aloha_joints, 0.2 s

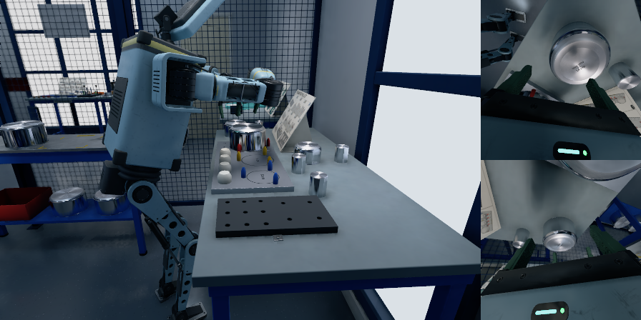R joints 101 12 -77 83 88 -77 158, 509 70 165, 1 42 -91, -100 -2 -2, 108. L joints 120 48 -107 102 -78 70 -38, 497 217 130, 1 -20 -98, 100 2 1, 107. Torso joints 461. Base. Camera -290 -1111 406, 51 79 -34, 84 -54 -1
[2.102, 0.836, -1.871, 1.779, -1.362, 1.225, -0.663, 0.97, 1.763, 0.204, -1.344, 1.452, 1.534, -1.338, 2.755, 0.98, 0.461, 0.000, 0.000, 0.000]

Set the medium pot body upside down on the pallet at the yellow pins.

[2.089, 0.854, -1.890, 1.652, -1.328, 1.258, -0.857, 0.97, 1.729, 0.078, -1.341, 1.296, 1.493, -1.260, 2.772, 0.98, 0.462, 0.000, 0.000, 0.000]
